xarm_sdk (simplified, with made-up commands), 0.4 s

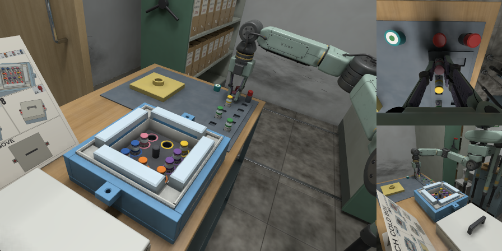R 663 -390 846, 0 0 -100, -100 0 0, 20. Base. Camera 488 452 1260, 31 -75 -58, -87 -47 13
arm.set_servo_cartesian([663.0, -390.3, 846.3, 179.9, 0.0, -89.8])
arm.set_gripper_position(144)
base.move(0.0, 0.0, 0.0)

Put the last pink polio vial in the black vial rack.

arm.set_servo_cartesian([665.0, -382.7, 885.6, 180.0, 0.0, -89.8])
arm.set_gripper_position(101)
base.move(0.2, 0.0, 0.0)
